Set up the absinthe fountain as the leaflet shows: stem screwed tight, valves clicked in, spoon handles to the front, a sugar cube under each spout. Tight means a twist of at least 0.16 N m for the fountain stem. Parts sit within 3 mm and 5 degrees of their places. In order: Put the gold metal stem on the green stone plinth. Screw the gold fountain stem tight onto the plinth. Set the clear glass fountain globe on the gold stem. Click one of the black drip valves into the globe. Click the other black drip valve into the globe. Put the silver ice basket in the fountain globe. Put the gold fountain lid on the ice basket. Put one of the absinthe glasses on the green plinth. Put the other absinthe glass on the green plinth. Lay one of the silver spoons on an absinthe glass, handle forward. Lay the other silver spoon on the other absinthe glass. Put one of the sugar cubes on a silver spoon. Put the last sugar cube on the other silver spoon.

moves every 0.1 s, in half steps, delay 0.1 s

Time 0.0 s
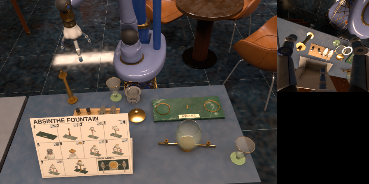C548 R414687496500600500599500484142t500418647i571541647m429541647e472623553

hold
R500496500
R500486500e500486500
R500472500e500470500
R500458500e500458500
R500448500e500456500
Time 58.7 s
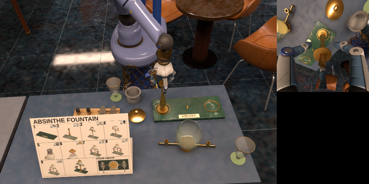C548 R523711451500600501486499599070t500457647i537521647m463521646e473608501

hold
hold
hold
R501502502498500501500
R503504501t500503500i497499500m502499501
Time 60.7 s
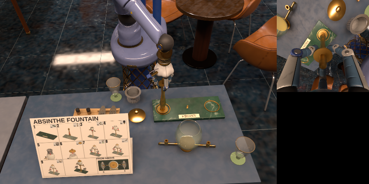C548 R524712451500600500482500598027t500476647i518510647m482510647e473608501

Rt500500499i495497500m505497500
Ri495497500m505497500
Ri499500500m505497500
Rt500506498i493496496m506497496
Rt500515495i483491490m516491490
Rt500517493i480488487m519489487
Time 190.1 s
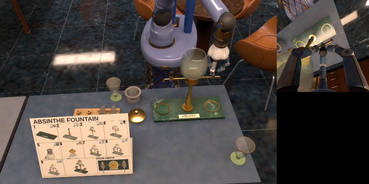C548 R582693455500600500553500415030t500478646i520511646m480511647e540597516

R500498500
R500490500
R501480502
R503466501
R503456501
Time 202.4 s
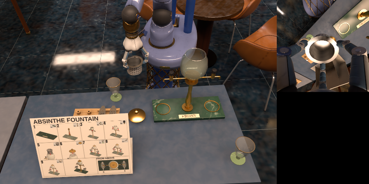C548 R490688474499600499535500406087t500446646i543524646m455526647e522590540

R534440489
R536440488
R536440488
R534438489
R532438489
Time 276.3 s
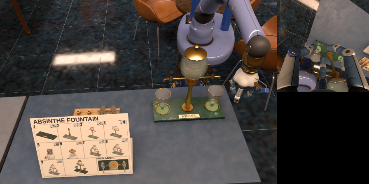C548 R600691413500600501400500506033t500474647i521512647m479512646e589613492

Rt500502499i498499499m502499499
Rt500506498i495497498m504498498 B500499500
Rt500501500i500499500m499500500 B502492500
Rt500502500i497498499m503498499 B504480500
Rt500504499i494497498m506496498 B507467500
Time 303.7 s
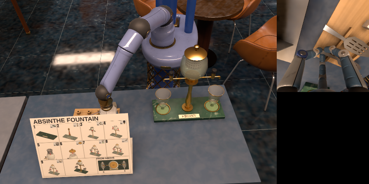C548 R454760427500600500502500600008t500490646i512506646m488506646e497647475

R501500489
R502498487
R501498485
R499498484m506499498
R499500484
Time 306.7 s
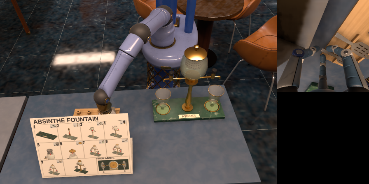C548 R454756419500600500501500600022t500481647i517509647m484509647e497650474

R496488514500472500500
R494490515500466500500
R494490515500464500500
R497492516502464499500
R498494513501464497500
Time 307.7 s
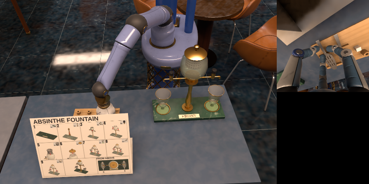C548 R453753425500600500442500582022t500481647i517510647m484509647e493643478

R501500502500464500500
R501500502500462500500
R501500502500464500500
R499500503500464500500
R499498503500464500500
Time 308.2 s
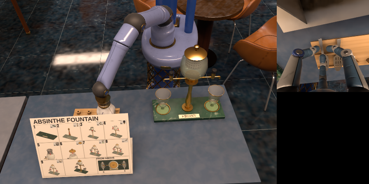C548 R453753426500600500418500558022t500481647i517510647m484509647e491642480

R501498502500464500500
R501498502500464500500
R501500502500464500500
R501500502500464500500
R503500501500462500500
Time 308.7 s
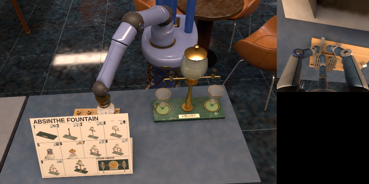C548 R453753427500600500404500527022t500481647i517510647m484509647e489641481

R501498502500468500500
R501500502499476498500
R501500502500484500500
hold
hold
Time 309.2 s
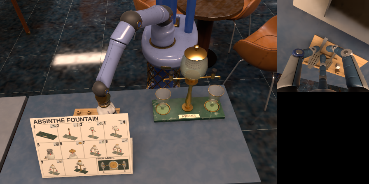C548 R453753427500600500400500504022t500481647i517510647m484509647e488641482

hold
Rt500499500m499501500
Rt500491503i508505503m492505503
Rt500471506i525515506m474515506
Rt500454504i542524503m458524503
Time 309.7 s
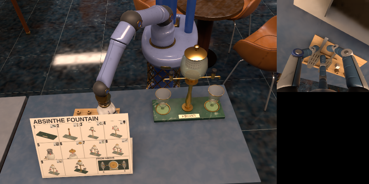C548 R453753427499600500400499504042t500470650i525514650m475514650e488641482

Rt500452498i545526497m455526497
Rt500465494i532519494m468519494
Rt500481495i517510495m483510495
hold
Rt500497499
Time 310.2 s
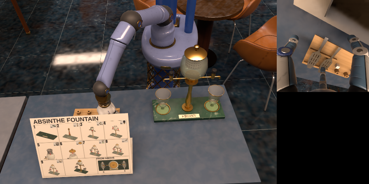C548 R453753427499600500400500504142t500419647i570541647m430541647e488641482

hold
Rt500502500i500499500m501500500
Rt500510500i495497500m505497500
Rt500512500i490494500m510494500
R500500500t500510499i491495499m509494499
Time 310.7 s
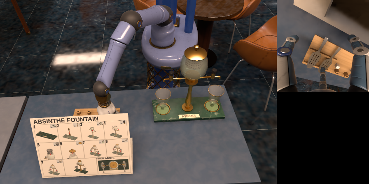C548 R453753427499600500400500504133t500427647i565537647m435538647e488641482

Rt500507499i491495499m509495499
Rt500506500i491495500m509495500
Rt500505500i490494500m510494500
Rt500505500i490494500m510494500
Rt500506500i490494500m510494500
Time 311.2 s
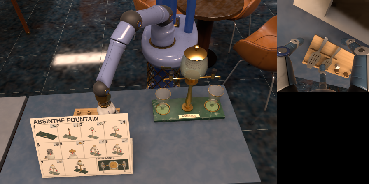C548 R453753427499600500400499504103t500437647i550529647m450529647e488641482

Rt500507500i490494500m510494500
Rt500508500i490494499m510494498
Rt500509500i490494495m510494495
Rt500509500i490494491m510494491
Rt500509500i489494487m511494488
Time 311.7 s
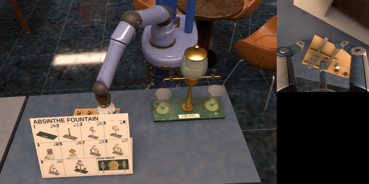C548 R453753427499600500400499504071t500449647i535520642m466520642e488641482

Rt500510496i490494491m510494491
Rt500511492i490495495m509495495
Rt500511488i491495498m509495498
Rt500512490i495497499m505497499
Rt500510494i496497500m504498500
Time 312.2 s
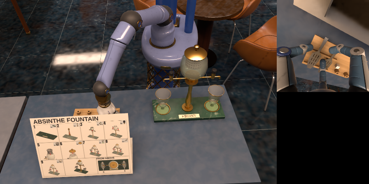C548 R453753427499600500400499504038t500467635i521512633m479512633e488641482

Rt500508498m502499500
Rt500506499i498499500
Rt500505500
Rt500505500
Rt500504499i497498499m503498499
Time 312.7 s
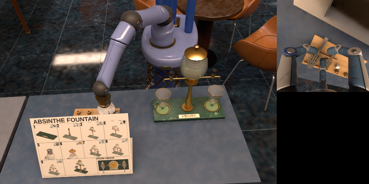C548 R453753427499600500400499504028t500477633i518510633m481511633e488641482

R498500501t500500499i499500500m501500500
R498502501t500501500
Rt500500501i501501500
R500502500m499500500
R500502500
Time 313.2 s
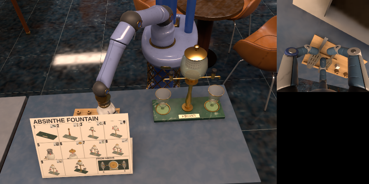C548 R453753427500600500400500504025t500479633i518510633m482511632e488641482

hold
hold
R500502500
hold
R500502500
hold
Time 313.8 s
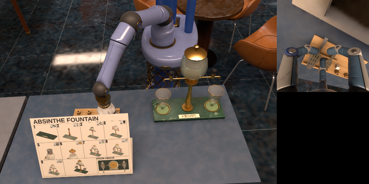C548 R453754427499600500400500504026t500479633i518511632m482510632e488642482

R500502500
hold
R500502500
hold
R500502500
R500502500
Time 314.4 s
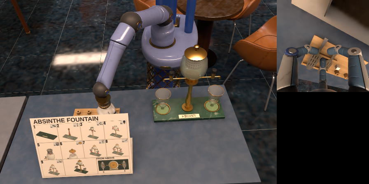C548 R453754427499600500400500504026t500479633i518511632m482510632e487642482

R500502500
R500502500
R500502500
R500502500
hold
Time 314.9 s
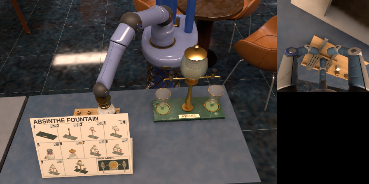C548 R453755427500600500400500504026t500479633i518511632m482510632e487643481

R498502501
hold
R500502500
hold
hold
hold
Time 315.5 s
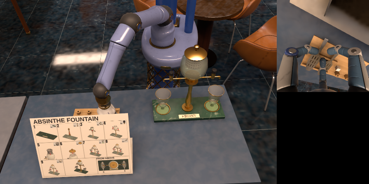C548 R453756427499600500400500504026t500479633i518511632m482510632e487643481

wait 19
R499502498
R501506497
R501508497
R501508497
R501510496
R503512495
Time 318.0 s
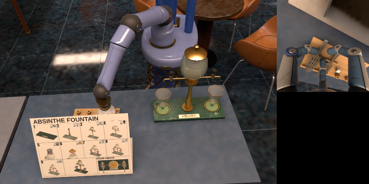C548 R453757426499600500400499504026t500479633i518511632m482510632e487645480

R501512497
R501510497
R499510498
R499512498
R498512501
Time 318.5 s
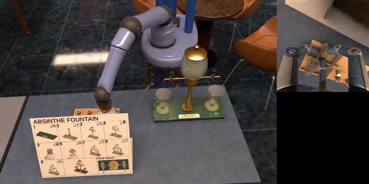C548 R453760425499600500400499504026t500479633i518511632m482510632e487648479

R501512502
R501510502
R501506502
R500504500
hold
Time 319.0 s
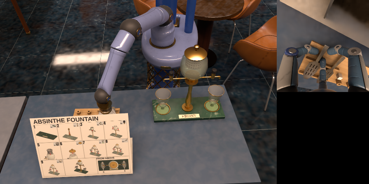C548 R453763425499600500400499504026t500479633i518511632m482510632e487649479

R500500500
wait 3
Rm500501501
hold
Rt500501499
Rt500506499i496497500m504498500
R500498500t500505500m504497500
Rt500504500i496497500m504497500
Rt500504500i496498500m504497500
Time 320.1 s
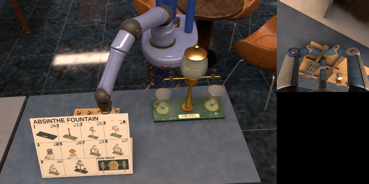C548 R453763425499600500400499504017t500484633i515508633m485508633e487649479

Rt500499500i499500500m505497500
R500500500t500501498i498499498m502499498
Rt500503497i496497496m504497496
Ri495497496
Rt500504498i496497498m504497497
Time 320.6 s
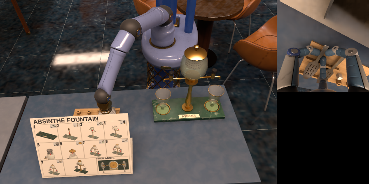C548 R453763425500600500400500504012t500484632i511507630m489507631e487649479

Rm503497498
R500500500
hold
Rt500504498i498498499
hold
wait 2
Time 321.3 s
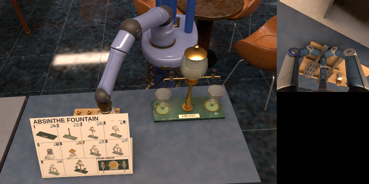C548 R453763425499600500400499504010t500484632i509507630m491507630e487649479

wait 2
Rt500502499i501499500m499499500
Rt500500499i504501501m496501501
Rt500499500i506502502m495502502
Rt500499500m495501502
Ri505501502m496501502
Ri502500501m498500501
R499502498
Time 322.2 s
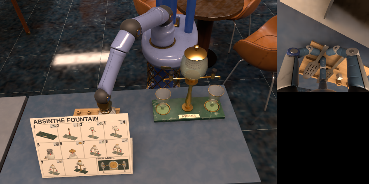C548 R453763425499600500400499504018t500483632i515509633m486509633e487649479

hold
R499504498i499500500
hold
hold
R502504499499500498500m500501500
R501502497
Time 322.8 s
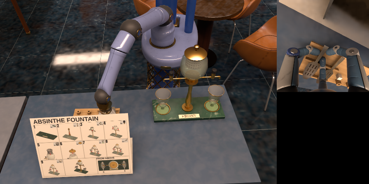C548 R453763425499600500400499504018t500483632i515509633m485508633e487650479

R501502496
R500504494
hold
R499500498
R499500498
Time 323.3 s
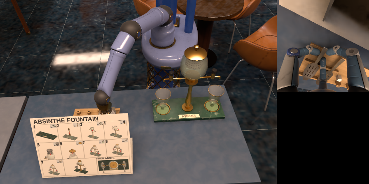C548 R453764424500600500400500504019t500483632i515509633m485509633e487651479

Rm500499500
hold
Rt500502500i498498500m502498500
Rt500505500i496497500m504498500
Rt500500501i496497500m504498500
Rt500501499i498499498m502499498
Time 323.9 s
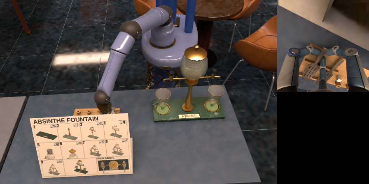C548 R453764424500600500400500504014t500484633i512508634m487508633e487651479

Rt500502497i497497496m503498496
Rt500505497i496497496m504497496
hold
Rt500503499i497498499m503498499
Rt500502499i497498499m503498499
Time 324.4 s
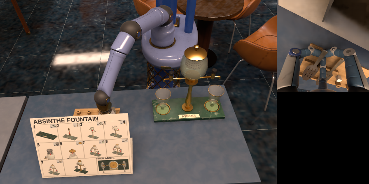C548 R453764424500600500400500504004t500488630i508504629m492505629e487651479

Rt500502499
Rt500502500
Rm502499500
Rt500499501i501501501m499501501
Rt500495501i505504502m495503502
Rt500492502i508506503m492505503
Ri508505502m493504502
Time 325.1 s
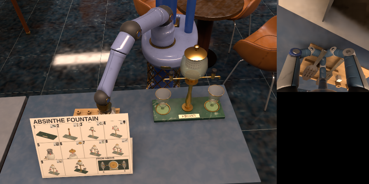C548 R453764424500600500400500504011t500485632i511506631m489506631e487651479

Rt500496501
hold
hold
hold
R501496502
R501494502
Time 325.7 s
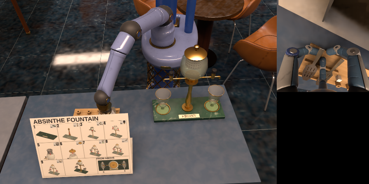C548 R453764424500600500400500504021t500481633i516509632m485509632e487651479

R499494504
R500496506
R501498508
R501500508
hold
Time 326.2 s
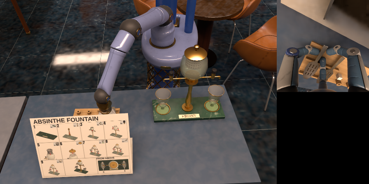C548 R453763425500600500400500504021t500481633i516509632m485509632e486649479

hold
hold
Rt500506500i496498500m504498500
hold
Ri496498500m504498500
Rt500500499m500499500
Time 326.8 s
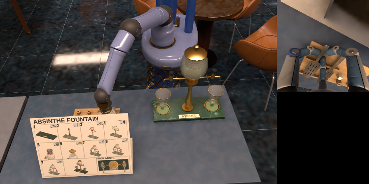C548 R453763425500600500400500504015t500485633i513509633m487508633e486649479

Rt500502498i498497498m502498498
Rt500504496i496496496m504496496
Rt500504497i497497497
Rt500505498m503497498
Rt500504498i498497498m503497498
hold
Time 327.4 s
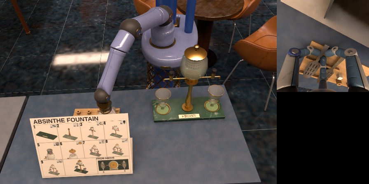C548 R453763425500600500400500504011t500485632i511507631m490507631e486649479

hold
R500498500
R500496500
R500496500
R500496500
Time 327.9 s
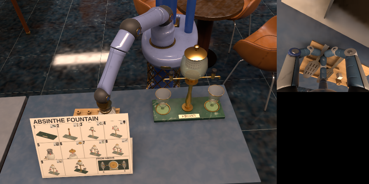C548 R453762425500600500400500504009t500485632i510507630m491507630e487649479

R501494502
R501492502
R500490500
R500490500
R500492500
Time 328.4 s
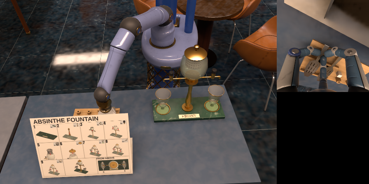C548 R453761425500600500400500504009t500486632i510507630m491507631e487647480

R500494500
R500494500
hold
hold
hold
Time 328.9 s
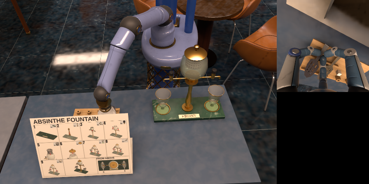C548 R453759426500600500400500504008t500486632i509506629m491506630e487646480

R500498500
R500496500
R498494501
R498494501
R501494502
R501492502
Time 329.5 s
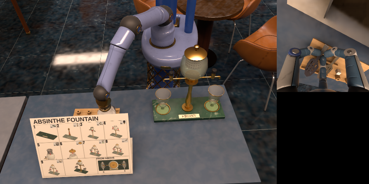C548 R453758426500600500400500504008t500486632i509506629m491506630e487645480

R501492502
R501494502
R501496502
R501496502
hold
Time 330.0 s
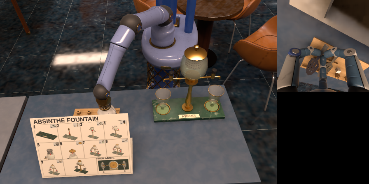C548 R453757426500600500400500504007t500486632i509506629m491506630e487644481

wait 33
R500498500
R500496500
R498494501
R499494503
R501492502
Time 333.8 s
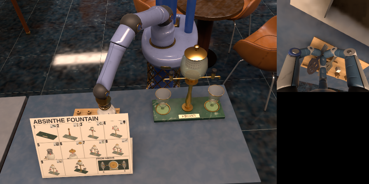C548 R453756426500600500400500504007t500486632i508506629m491506630e487643481

R501492502
R501492502
R501494502
R501496502
R501496502
